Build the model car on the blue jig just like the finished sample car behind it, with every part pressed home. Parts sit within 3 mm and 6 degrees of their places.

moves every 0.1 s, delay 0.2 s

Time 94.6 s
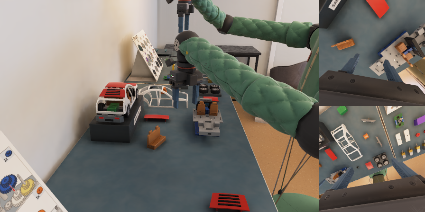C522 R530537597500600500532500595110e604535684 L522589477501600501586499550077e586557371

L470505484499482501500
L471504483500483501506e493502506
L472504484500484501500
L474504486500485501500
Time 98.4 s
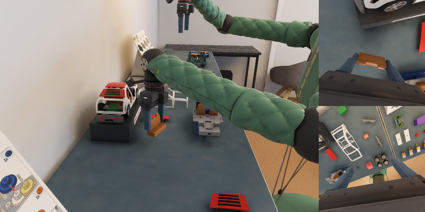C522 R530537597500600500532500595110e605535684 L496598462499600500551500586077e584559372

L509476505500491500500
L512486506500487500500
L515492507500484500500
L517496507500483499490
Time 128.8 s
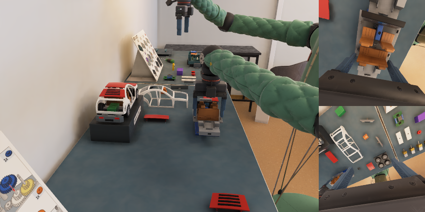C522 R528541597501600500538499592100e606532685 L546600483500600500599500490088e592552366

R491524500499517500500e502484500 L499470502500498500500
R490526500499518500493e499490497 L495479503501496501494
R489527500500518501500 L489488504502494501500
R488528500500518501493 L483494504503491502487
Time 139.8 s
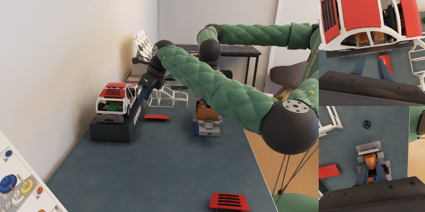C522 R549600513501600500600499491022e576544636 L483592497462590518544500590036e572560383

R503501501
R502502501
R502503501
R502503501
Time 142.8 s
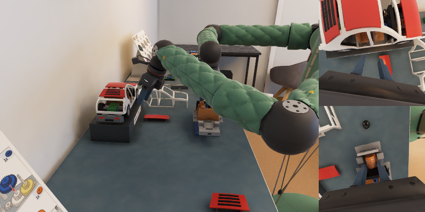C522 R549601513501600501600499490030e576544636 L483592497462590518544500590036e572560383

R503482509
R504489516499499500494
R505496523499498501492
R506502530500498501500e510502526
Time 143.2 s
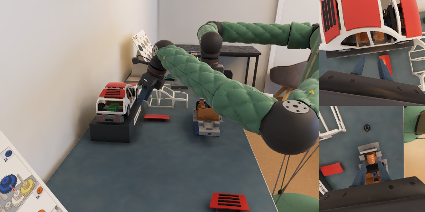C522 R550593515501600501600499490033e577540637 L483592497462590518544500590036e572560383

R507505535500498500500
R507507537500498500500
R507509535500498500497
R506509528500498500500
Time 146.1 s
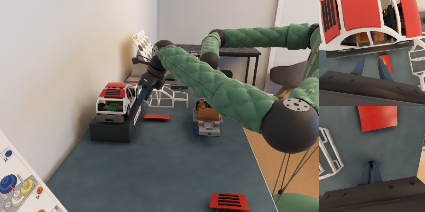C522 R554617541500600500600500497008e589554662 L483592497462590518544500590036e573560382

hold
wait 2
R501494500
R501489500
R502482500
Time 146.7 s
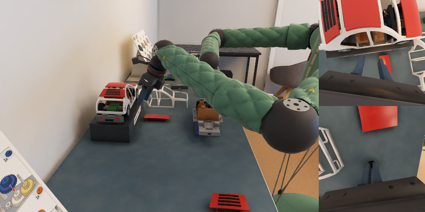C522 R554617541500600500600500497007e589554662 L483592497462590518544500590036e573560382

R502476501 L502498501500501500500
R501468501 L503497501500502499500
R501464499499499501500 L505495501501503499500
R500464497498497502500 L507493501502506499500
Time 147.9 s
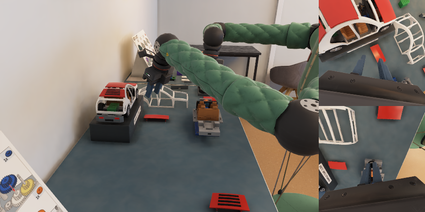C522 R550590533488597481597515518007e590544665 L494585499477590537571490570036e577558377

R495490487490488508500 L522485503504518497500
R495490486490487508500 L522484502505518497500e501497499
R497490487490487507500 L521484502505517497500
R497489487490488507500 L521485502504517497500
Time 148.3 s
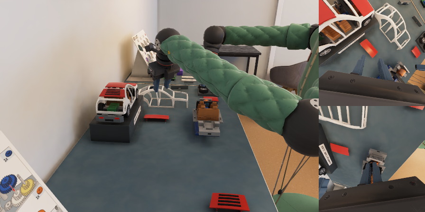C522 R548587527483592464590530533007e592550667 L502579500491588547587483547036e580557375

R496490487490488508500 L522485502504518497500
R496490487490487508500 L522485502504518497500
R497490487490487508500 L522485501504518497500
R497490487490487508500 L522485501504518497500
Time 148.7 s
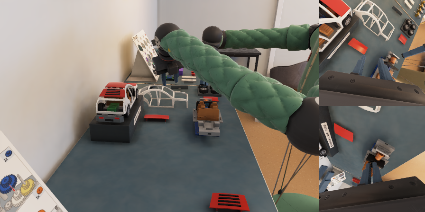C522 R546583522481583448578545543007e593556669 L511573501508585553595477522036e581556374

R497489487490488508500 L522485501504517497500
R497489487490488507500 L521485501504517496500
R498489488490488507500 L520485500504517497500
R499490489490488507500 L519487501504515497500
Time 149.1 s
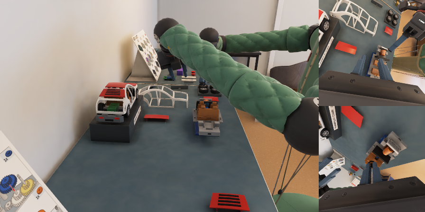C522 R544579516484573433564559549007e594564668 L520567501525581553596473496036e580556375

R499491490491490507500 L519490502503513498500
R499492492493492506500 L518495503502509498500e495501504
R500494493495493504500 L516500503501506499500
R500494495496495503500 L516504503
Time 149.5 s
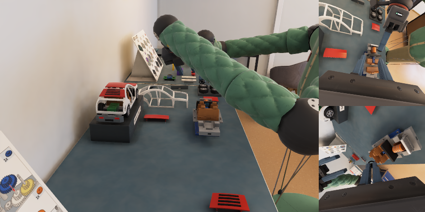C522 R543575511489562422549572550007e595572667 L528563501539577550592470474036e579557376

R500495497497497502500 L517507505500502500500
R502498499 L518510506
L517512506
L514509505
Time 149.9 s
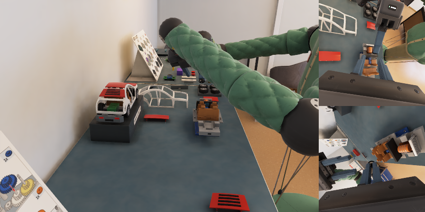C522 R542574509492557418543576549007e595577665 L534566503542576549590470469036e580557375

L511506504
hold
hold
hold
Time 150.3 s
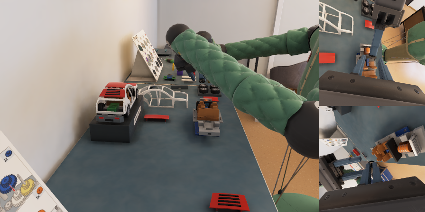C522 R542574509492557418543576549007e595577665 L539570505542576549590470469036e581558374

L504502502
L506506505
L507508506
L506508506
L506508506
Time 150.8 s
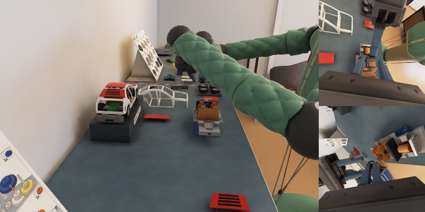C522 R542574509492557418543576549007e595577665 L540572505542576549590469469036e582558374

L505507505
L503503503
L502500502
hold
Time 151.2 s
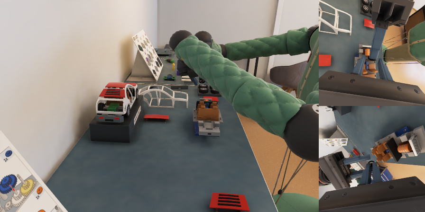C522 R542574509492557418543576549007e595577665 L542576507542576549590470469036e581560374

hold
L502498500500500500493
hold
hold
L501499501500500500493
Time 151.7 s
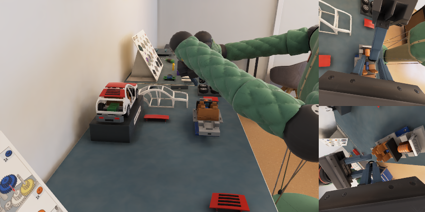C522 R542574509492557418543576549007e595577665 L542576508542576549590469469036e581560374

hold
L501498501500500500493
hold
hold
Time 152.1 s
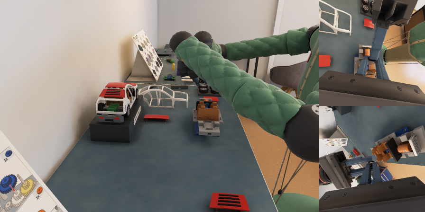C522 R542574509492557418543576549007e595577665 L542576508543576549590469469023e581560374

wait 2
R501499500500500500511
Re499499498
hold
L502499501
hold
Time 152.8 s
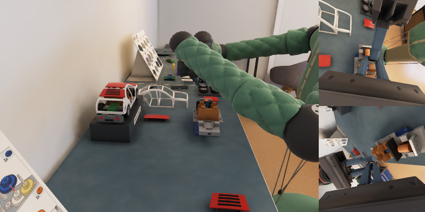C522 R542574509492557418543576549017e595576665 L542576508543576549590469469023e581560374

hold
hold
R502496503
R502494506
R502492510
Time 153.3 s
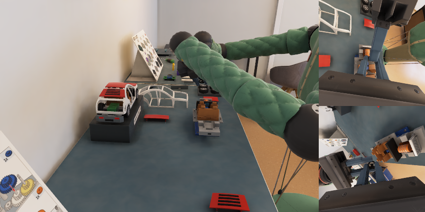C522 R542574509492557418543576549018e595576665 L542576508543576549590469469023e581559374

R502490513
R503488515
R503489515
R503491511
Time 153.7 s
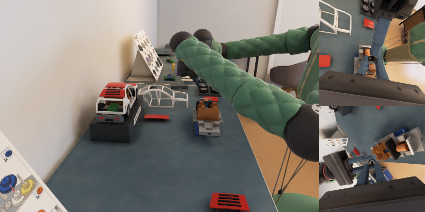C522 R542571512492557418543576549018e596575668 L542576508543576549590469469023e581559374

R502493507
hold
hold
hold
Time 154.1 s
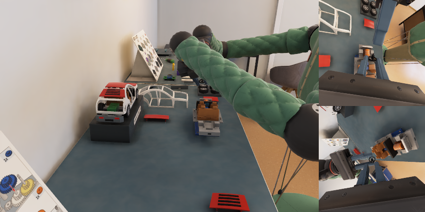C522 R543568517492557418543576549018e598573671 L542576508543576549590469469023e582559374

R500499504501499501504
R498499508503499501503
R495499512506498502500
R493500516508497503500
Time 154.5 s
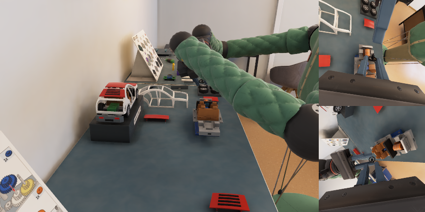C522 R542568518492558419542576550020e598573671 L542576508543576549590469469023e582559374

R489501521510497503503 L501499500499500500500
R487501526512496504507 L500500499497500501500
R485501530514495504500 L499502499494500501500
R483502533515495505504 L499504498492499501500
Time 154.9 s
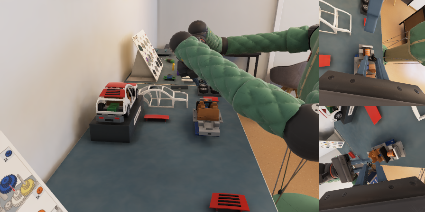C522 R538569526493568427537570561028e598567673 L542577508543577548590469470023e581559374

R481502535516495505500 L498505497489499501500
R481501535517495505504 L498506497487500502500
R481501536517495505500 L497507496485501502500
R481501536517495506503 L496508494483500502500
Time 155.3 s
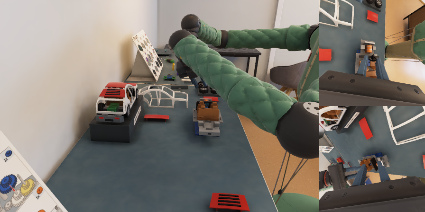C522 R530570540493582443527556578036e598557675 L541579506541583538591466475023e579559377

R481501536517494506500 L496508494482500502500
R481500535516494505504 L497508494482500502500
R481501535516495505500e497478496 L497507495484500502500
R481500536517495506504 L497506496486500502500
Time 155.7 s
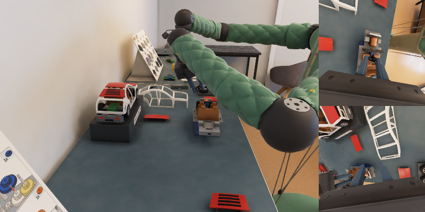C522 R521572555489593464515537592043e598546676 L539583504539591516592463483023e572560383

R481500534516495505500 L499505497490500502500e489497512
R479500534516495505504 L501505498492500501500
R476503529513496504500 L502506498495500500500e494498506
R471506526511497504505 L503507499497500500500
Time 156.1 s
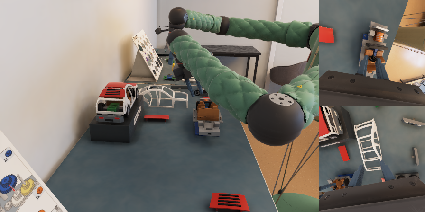C522 R511572570484598486506515599051e598536677 L538587502537593499592463490023e567559388

R467510521508498503500 L504508500
R463512516505499502504 L505509501
R459516512 L506510500
R456518509500500501505 L507511500
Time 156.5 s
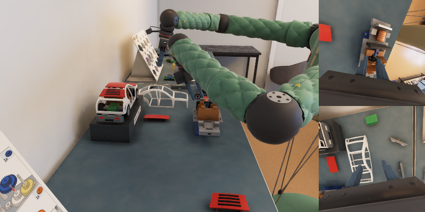C522 R498576580480598499501501600060e596533674 L538591501537593495592463492023e566558389

R455519508500500501500 L506510500
R454520509500500501504 L506510500
R457519508 L505509500
R458519507 L505508500
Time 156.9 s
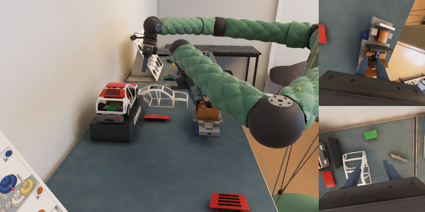C522 R478584584480598500501500600069e590537665 L540596501537593495592463492023e567560388

R465517506
R473516505500500501503 L502499500
R481516503 L502498501
R488517502
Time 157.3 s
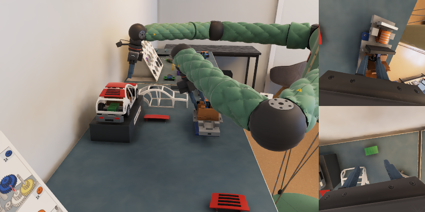C522 R461593587480598500501500600072e583541653 L542599501537593496592462492023e568561387

R493519502
R494521501
R495520500
R496520500
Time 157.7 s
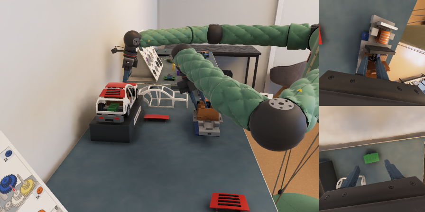C522 R456601588480598500501500600072e581545647 L542599501537593496592463492023e568561387

R498516501
R500510501
R501504501
R501500500
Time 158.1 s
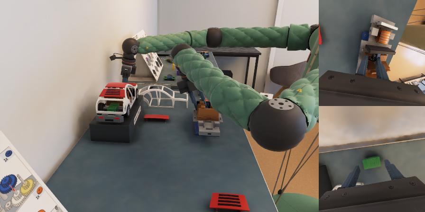C522 R453610588480598500501500600072e580550644 L542599501537593496592463492023e568561387

hold
hold
L502499501
L502500502
L502500503
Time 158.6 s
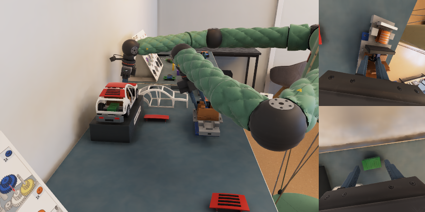C522 R453611588480598500501500600072e579550644 L542599501537593496592463492023e568561387

L502499503
L502498503
L502498503
hold
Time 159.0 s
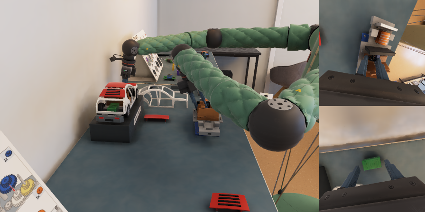C522 R453611588480598500501500600072e579550644 L542600502537593496592463492023e568562387

hold
hold
L501498501
L501498502
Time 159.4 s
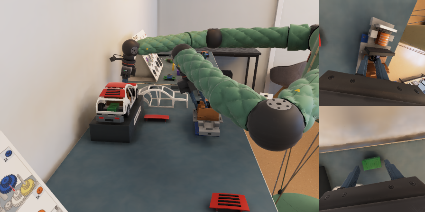C522 R453611588480598500501500600072e579550644 L542599502537593496592463492023e567562388

L502498503
hold
hold
hold
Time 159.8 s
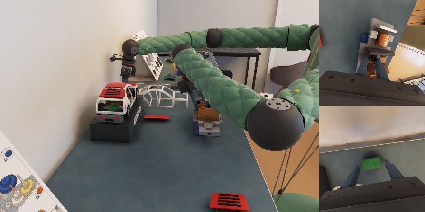C522 R453611588480598500501500600072e579550644 L542599503537593496592463492023e567562388

R503494501 L501499500
R504488502 L501499499
R505480502 L501498498
R506473502 L501498498
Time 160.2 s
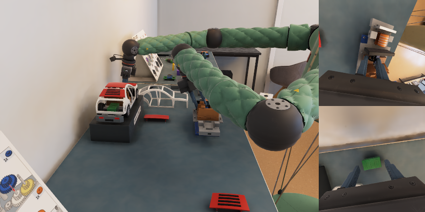C522 R453610588480598500501500600072e580550644 L542599503537593496592463492023e567562388

R508465503 L501498498
R509460504 L501499498
R511456503
R514455502500500500496 L502498500
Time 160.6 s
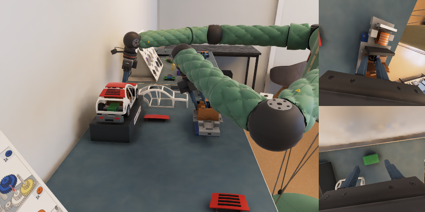C522 R455600589480598500501500600072e581545648 L542599502537593496592463492023e568562388

R519460499
R523466493500501501492
R530475488
R535483483500501501493
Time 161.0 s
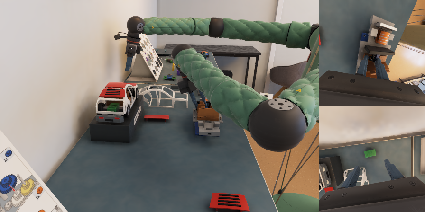C522 R461582589479598500501500600072e583535653 L542599501537593496592463492023e568562387

R540489479500501501500
R544492476500501501494
R546493475499501501500
R545494475499501501494
